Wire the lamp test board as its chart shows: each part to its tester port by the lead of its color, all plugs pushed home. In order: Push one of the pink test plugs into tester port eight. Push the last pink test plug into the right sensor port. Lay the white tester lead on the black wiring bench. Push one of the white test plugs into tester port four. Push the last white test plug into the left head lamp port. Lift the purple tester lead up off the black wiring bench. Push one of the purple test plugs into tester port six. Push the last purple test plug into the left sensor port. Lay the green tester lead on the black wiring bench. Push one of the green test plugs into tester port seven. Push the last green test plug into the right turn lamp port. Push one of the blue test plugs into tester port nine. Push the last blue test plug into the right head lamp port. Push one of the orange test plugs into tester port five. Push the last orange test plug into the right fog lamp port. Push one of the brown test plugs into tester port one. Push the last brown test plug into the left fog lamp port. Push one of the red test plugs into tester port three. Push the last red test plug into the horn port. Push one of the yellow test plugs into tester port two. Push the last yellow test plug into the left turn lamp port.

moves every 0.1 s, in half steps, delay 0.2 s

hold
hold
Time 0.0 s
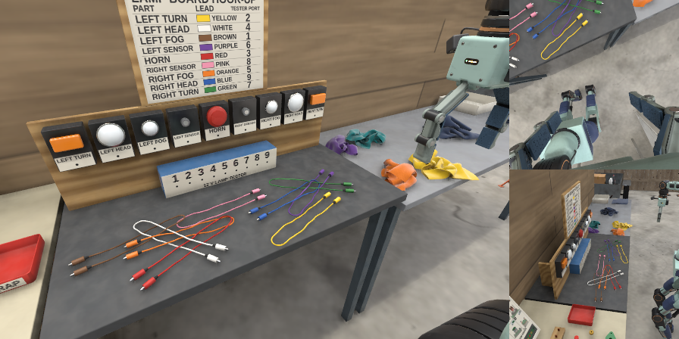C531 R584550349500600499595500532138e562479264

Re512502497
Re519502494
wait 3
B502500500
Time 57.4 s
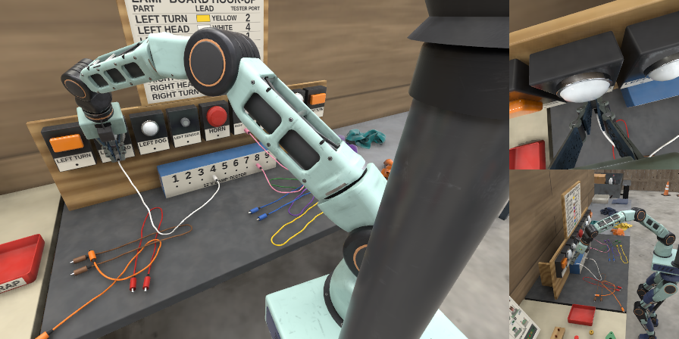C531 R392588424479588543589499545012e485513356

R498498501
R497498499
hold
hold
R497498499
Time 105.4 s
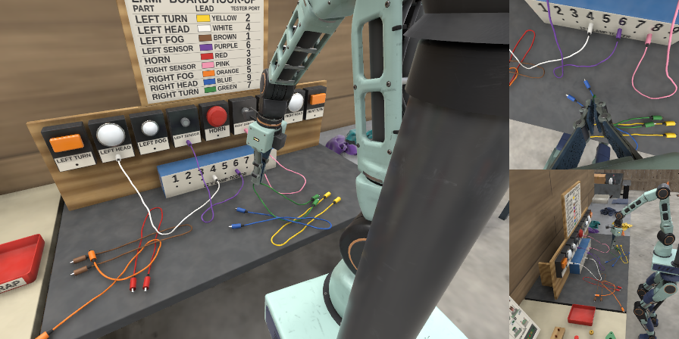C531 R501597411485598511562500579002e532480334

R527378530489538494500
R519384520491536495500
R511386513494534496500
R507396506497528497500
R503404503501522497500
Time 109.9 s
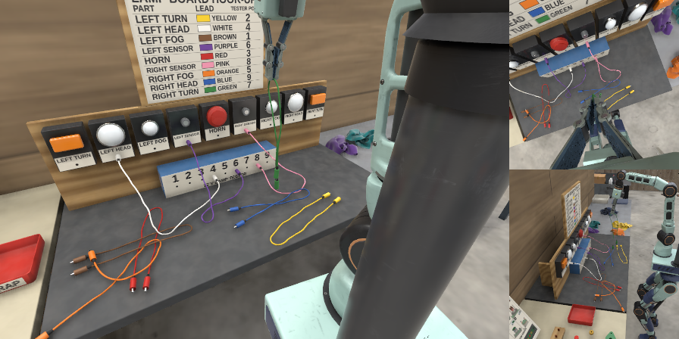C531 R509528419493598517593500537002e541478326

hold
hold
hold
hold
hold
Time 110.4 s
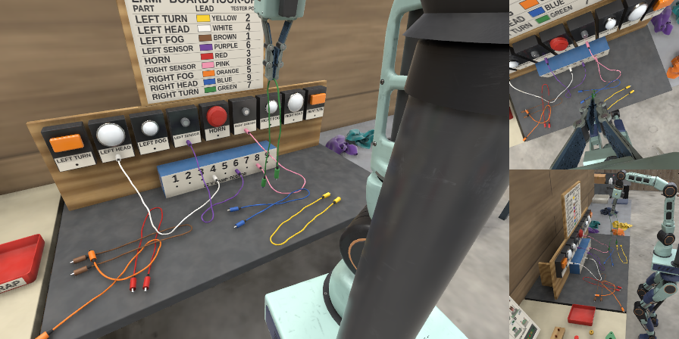C531 R509528419493598517593500537002e541478326

hold
hold
hold
hold
hold
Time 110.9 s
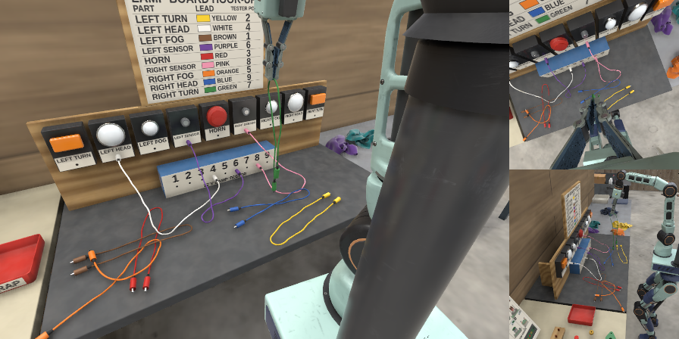C531 R509528419493598517593500537002e541478326

hold
hold
hold
hold
hold
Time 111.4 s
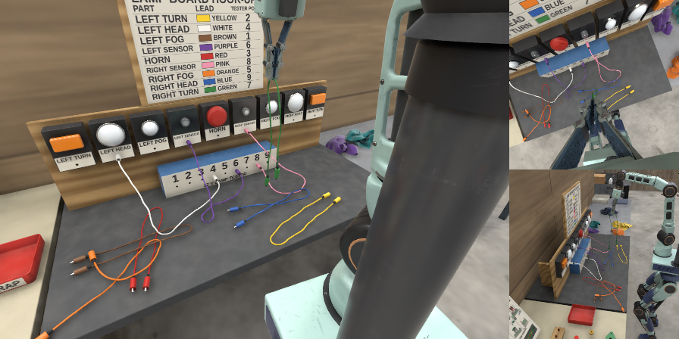C531 R509528419493598517593500537002e541478326

hold
hold
hold
hold
hold
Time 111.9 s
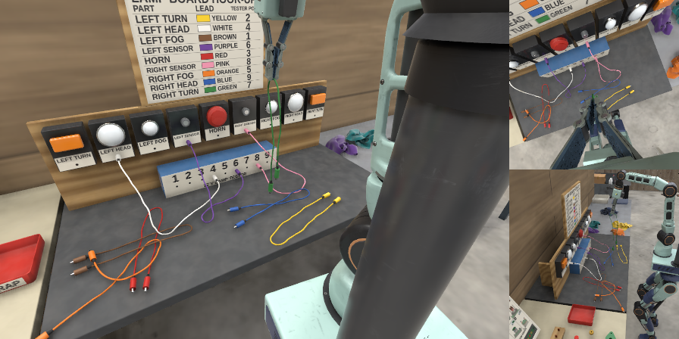C531 R509528419493598517593500537002e541478326

hold
hold
hold
hold
hold
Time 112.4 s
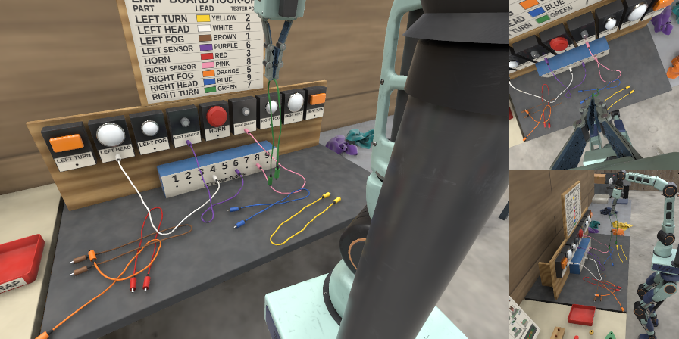C531 R509528419493598517593500537002e541478326

hold
hold
hold
hold
hold
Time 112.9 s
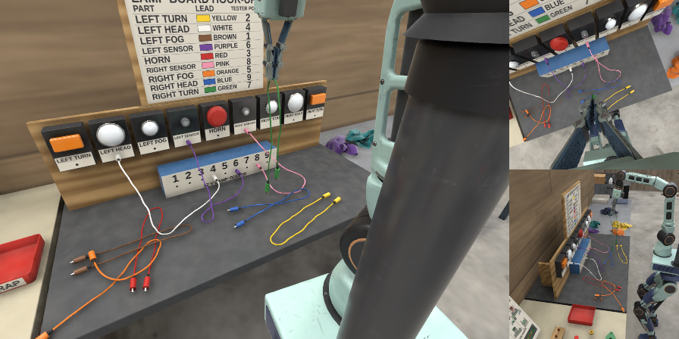C531 R509528419493598517593500537002e541478326

hold
hold
hold
hold
hold
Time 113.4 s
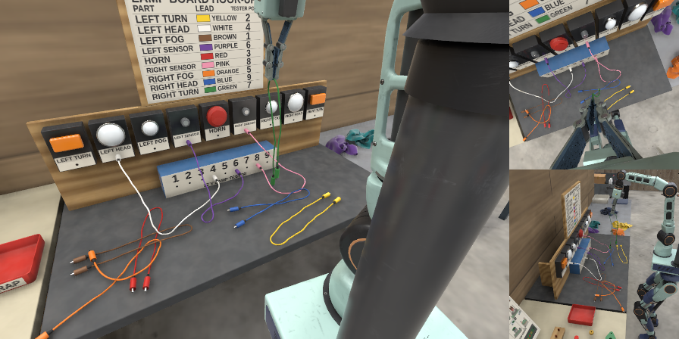C531 R509528419493598517593500537002e541478326

hold
hold
hold
hold
hold
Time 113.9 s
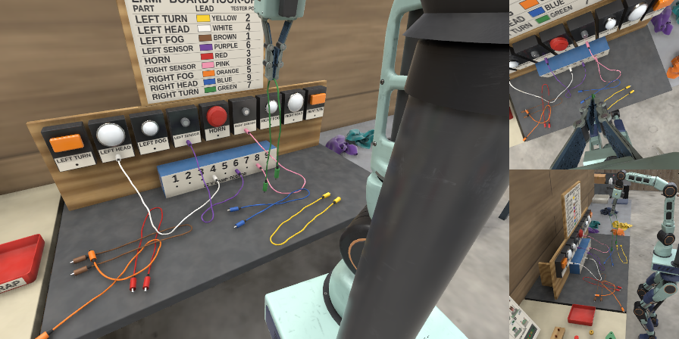C531 R509528419493598517593500537002e541478326

hold
hold
hold
hold
hold
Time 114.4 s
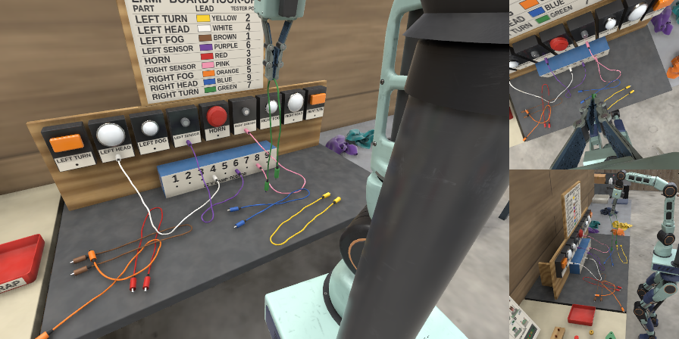C531 R509528419493598517593500537002e541478326

hold
hold
hold
hold
hold
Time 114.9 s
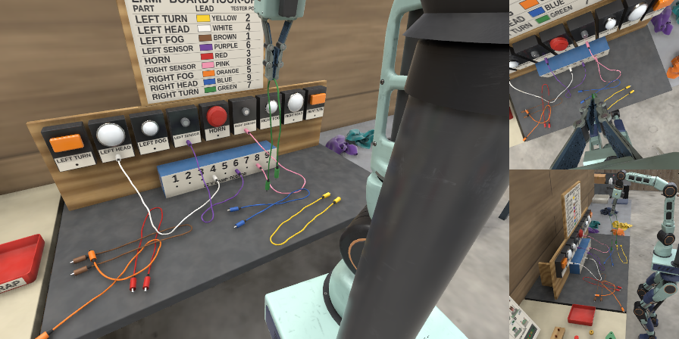C531 R509528419493598517593500537002e541478326

hold
hold
hold
hold
hold
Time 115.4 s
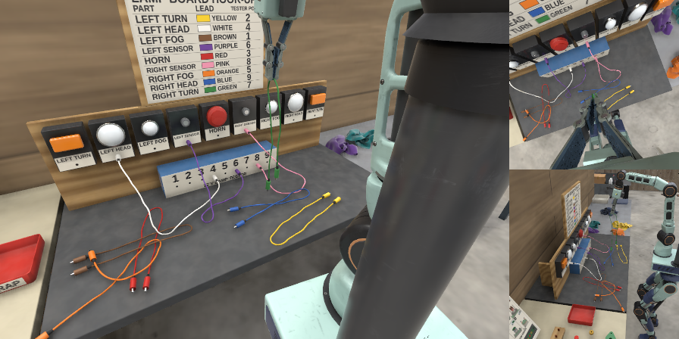C531 R509528419493598517593500537002e541478326

hold
hold
R516498513
R535494529
R560488549500496500500
R582484566500490500500
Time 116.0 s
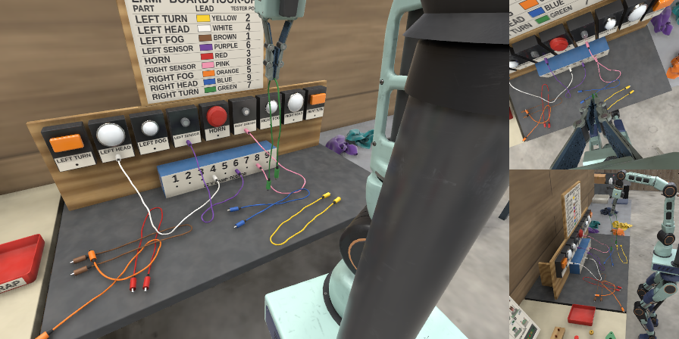C531 R510527420494598517593500537002e541478326

R597484576500482500500e467520575
R606484583503476501500
R607488585510472504500
R610494581519474510500
R609498575530474521500
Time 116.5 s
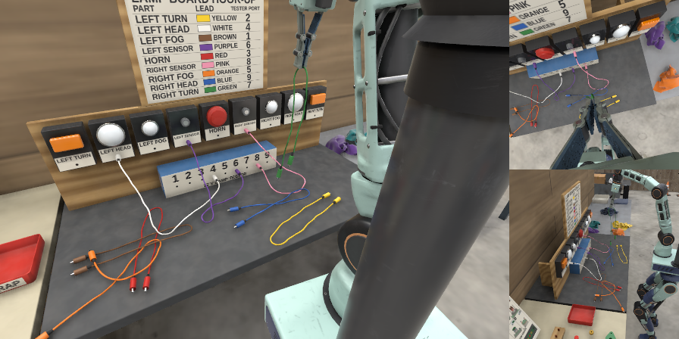C531 R533523437490598515587501548002e534483344

R603500571539476528500
R595502566544478534500
R583504562543480537500
R580512561541482538500
R579524559536482537500
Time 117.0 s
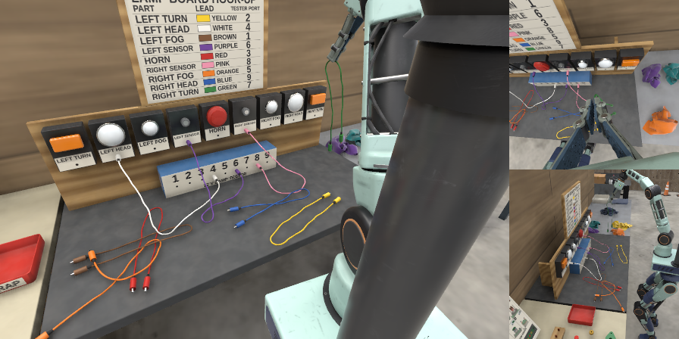C531 R561523458465587535573501568002e548488358

R569560550527480530500
R548594535512480515500e558560559
R512604508494486490500e505534541
R481592486478492466500
R465574471468496452500
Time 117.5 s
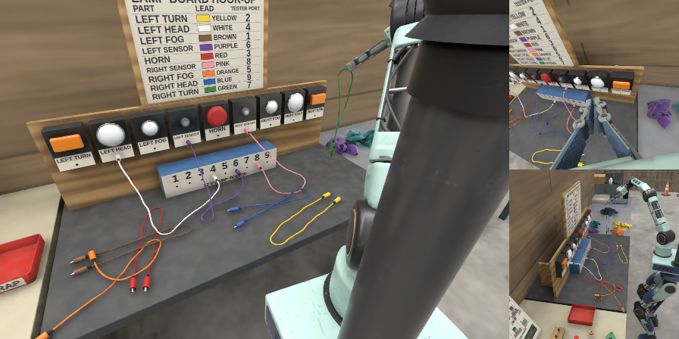C531 R580536472436562545558500581002e569501373

R467558470465498449500
R468550468465500449500
R461552462467500450500
R451564446474500461500
R442576428483500474500
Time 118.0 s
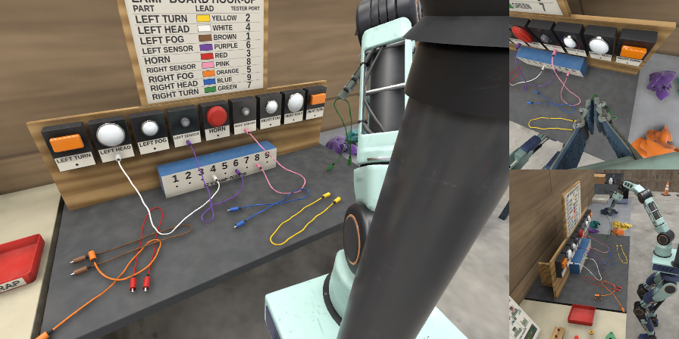C531 R574556465465591523555500584002e553500375

R438582415490500487500
R437584411496500495500
R440588414e473464431
R442590413
R439590412
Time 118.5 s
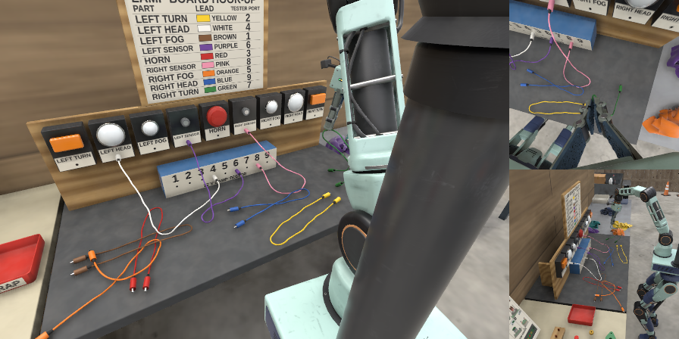C531 R558577446485598510555499584002e536489360

R439586410
R439584412
R441586411
R444588419
R446592424
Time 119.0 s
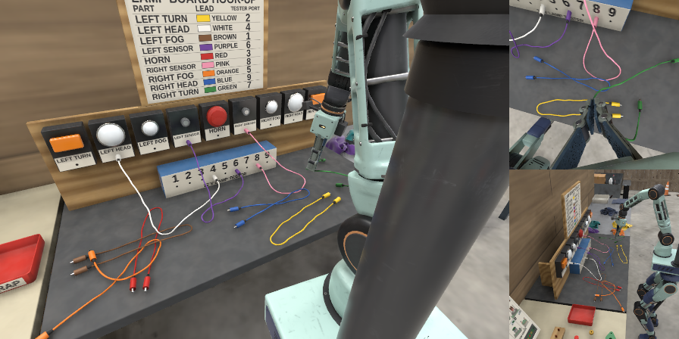C531 R542601422485598510555500584002e534483345

R463584444
R480574465
R491552482e484516534
R496526495500500500525
R498508501
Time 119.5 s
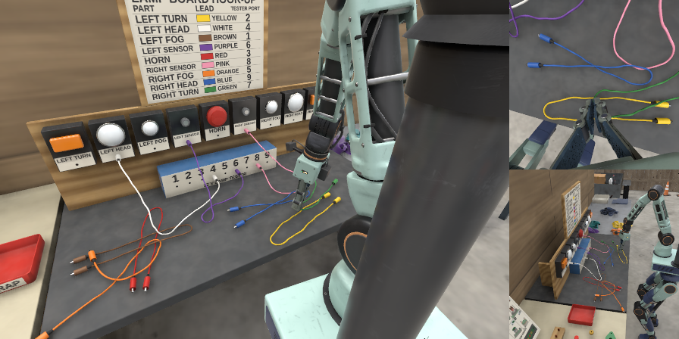C531 R530624405485598510555500584002e531484348

hold
hold
hold
hold
hold
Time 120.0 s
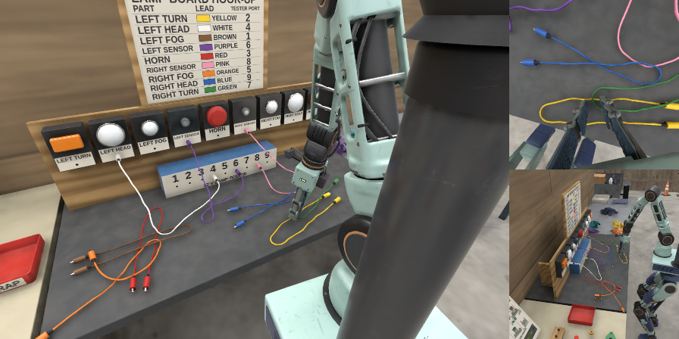C531 R530628404485598510555500584028e529486350

hold
R502492499
R505480502
R514454514501504502500
R524436534501510502500
R536446559504528505500
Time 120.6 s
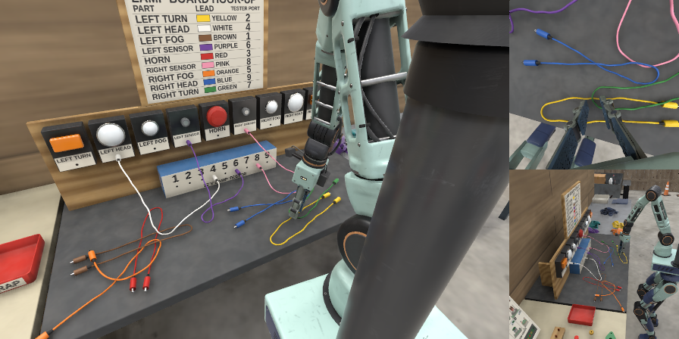C531 R531625405485598510555500583028e531484346

R541466581505544507500
R540482585507552508500
R538486586509556507500
R535490583511556506500e481516533
R532496582512554504500
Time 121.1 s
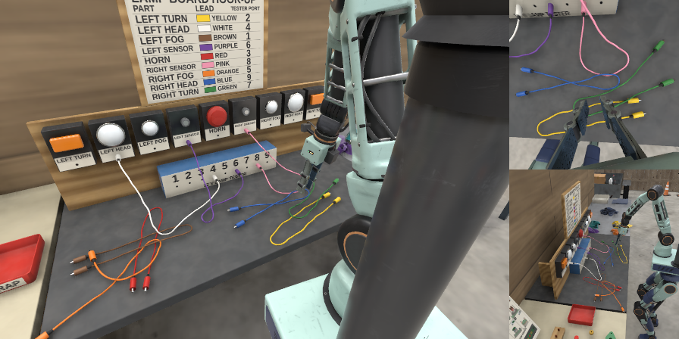C531 R539614421484597518577500564028e532484348

R532498582512554504500
R533496584514556503500
R533500584513554501500
R533508584513552499500
R532524582512546497500
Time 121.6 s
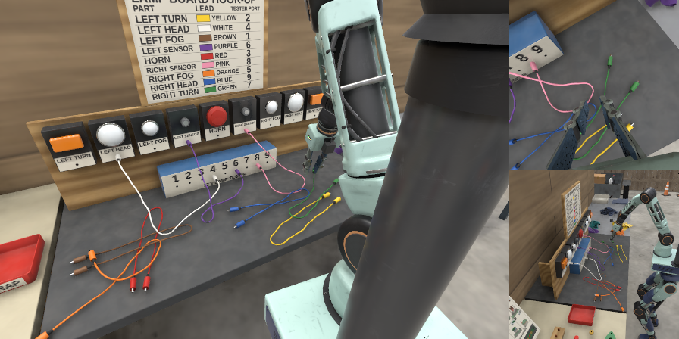C531 R548612444494594534599501516028e526490358

R532536576510536498500e462560560
R523532553506522500500e478546547
R512522530504508499500e496526527
R504508511
hold
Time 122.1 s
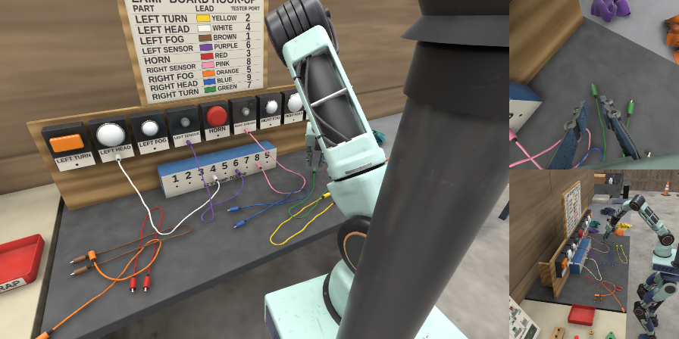C531 R556619464508591541598501479028e516504373

R500500500
hold
R500502500
R500512506
R503526514
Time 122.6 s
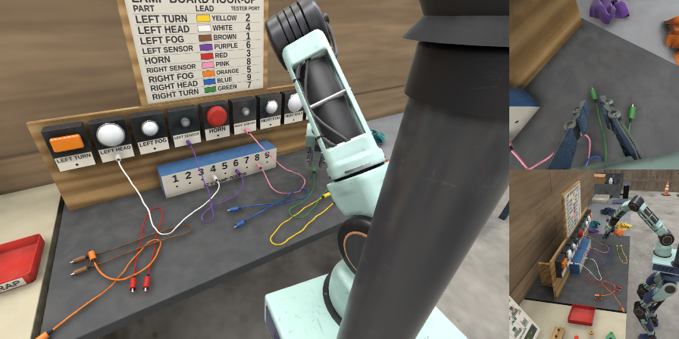C531 R557620466509590542598500479028e516505374

R508540520
R507548523
R506538519
R502520510
R500506504
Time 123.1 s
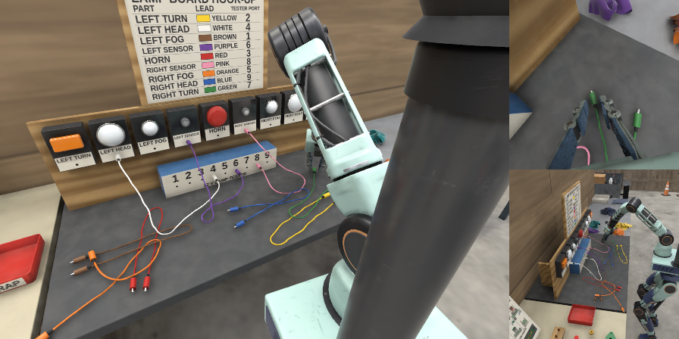C531 R558628470509590542598500479028e518510380

R503502501
hold
R500500500500500500472
hold
hold
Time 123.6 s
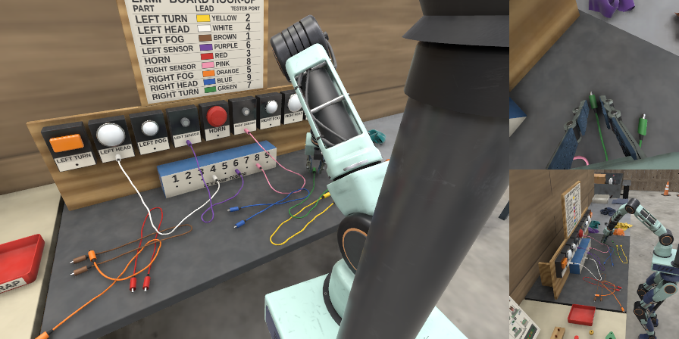C531 R558631471509590542598500479028e519512382

hold
hold
hold
hold
hold
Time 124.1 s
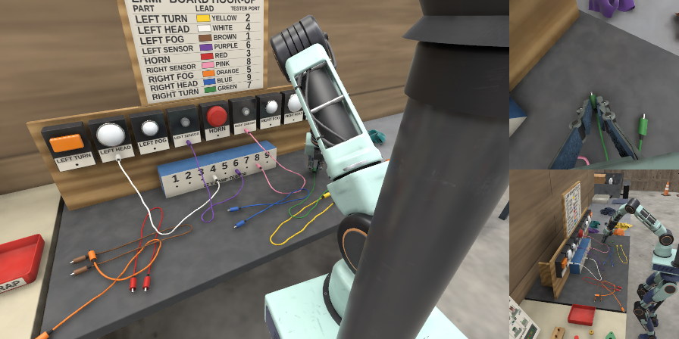C531 R558631471509590542598500479013e519512382

R501490497
R500476496500498500500
R498442490500496500500
R488414481500492500500
R453412458498484501500e483442429
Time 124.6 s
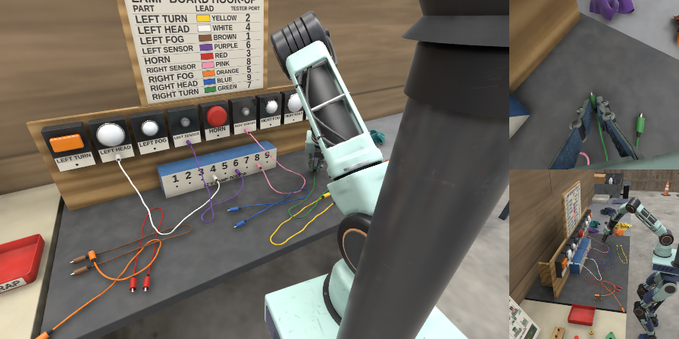C531 R558627471509590542598500480012e519510381

R418428440498474501500e483438414
R397456431499468498500e491442413
R390476429499464498500e500452423
R385484427498462501500e505458427
R384488430498462501500
